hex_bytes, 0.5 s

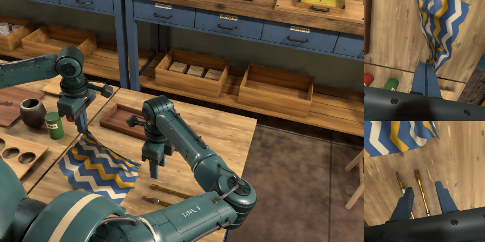R -40 744 696, 0 100 0, 32 0 95, 40. L -253 655 759, 0 100 0, -32 0 -95, 2. Base. Camera 816, 2 63 77, 100 -4 0

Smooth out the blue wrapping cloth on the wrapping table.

88F74578E800800800B5A77378C8D97A77F57FEFFA800800800
